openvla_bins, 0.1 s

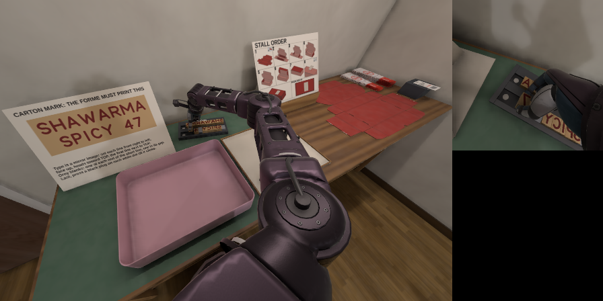R -174 -116 723, -23 82 53, -19 -57 80, 14, tips 13 19 104, 13 54 106, 6 38 53, -9 35 47, -18 35 43. Base. Head -49 49. Camera 523, 0 -66 -75

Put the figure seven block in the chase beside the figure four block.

129 128 127 128 128 128 2 128 128 128 128 128 128 128 128 128 128 128 128 128 128 128 128 128 128 128 128
